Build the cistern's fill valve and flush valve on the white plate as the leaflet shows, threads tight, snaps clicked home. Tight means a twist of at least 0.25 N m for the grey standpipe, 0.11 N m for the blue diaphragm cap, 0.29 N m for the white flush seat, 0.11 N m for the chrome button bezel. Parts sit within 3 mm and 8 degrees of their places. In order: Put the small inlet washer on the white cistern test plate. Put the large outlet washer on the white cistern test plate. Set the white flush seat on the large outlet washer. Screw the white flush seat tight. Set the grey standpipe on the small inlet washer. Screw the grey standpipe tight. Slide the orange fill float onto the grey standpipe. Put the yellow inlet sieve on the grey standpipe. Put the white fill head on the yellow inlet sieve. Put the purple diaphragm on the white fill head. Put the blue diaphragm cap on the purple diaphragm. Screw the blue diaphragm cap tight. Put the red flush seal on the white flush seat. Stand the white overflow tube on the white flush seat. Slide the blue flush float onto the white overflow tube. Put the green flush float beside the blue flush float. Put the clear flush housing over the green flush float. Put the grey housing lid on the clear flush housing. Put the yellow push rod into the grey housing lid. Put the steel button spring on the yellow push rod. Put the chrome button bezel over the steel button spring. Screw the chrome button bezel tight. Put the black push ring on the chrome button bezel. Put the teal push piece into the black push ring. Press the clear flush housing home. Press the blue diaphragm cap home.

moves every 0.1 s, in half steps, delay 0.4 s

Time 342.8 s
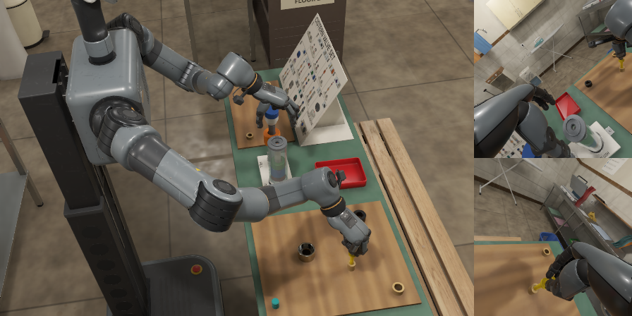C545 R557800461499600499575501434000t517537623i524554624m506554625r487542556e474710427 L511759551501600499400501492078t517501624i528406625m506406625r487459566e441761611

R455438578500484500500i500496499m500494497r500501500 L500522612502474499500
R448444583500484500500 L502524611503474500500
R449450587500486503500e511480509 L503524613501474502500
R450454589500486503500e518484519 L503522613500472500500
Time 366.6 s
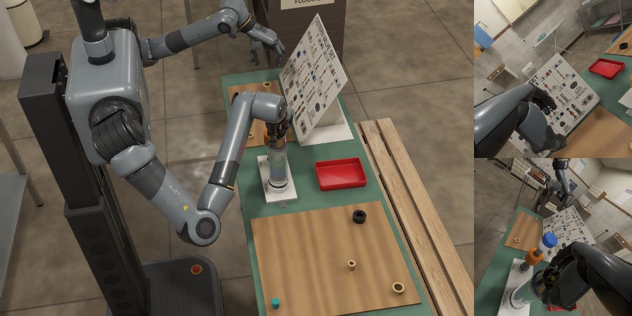C545 R511771542501600499540501592040t517518623i526575624m506574624r486543556e458762453 L508765629499600499400499506050t517487624i527420625m506420625r487459566e402755638

R498506501498602501500e505506573
R498502501497564500500e518494539
R500498500497524500500e520490508
hold
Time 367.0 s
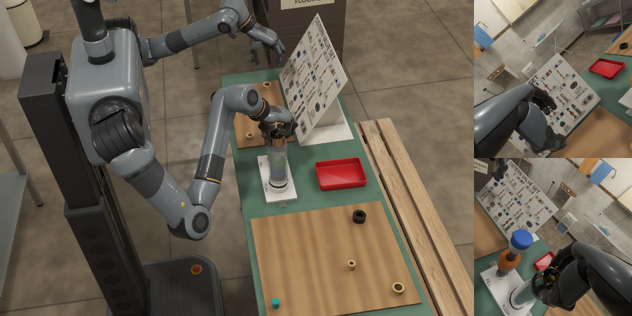C545 R511771541500600499594501535040t517518623i526575624m506574624r486543556e451768463 L508765629499600499400499506050t517487624i527420625m506420625r487459566e402755638

Rt503526494i499487498m500488497
Rt503520496i499489498m500491497
hold
Rm500490497
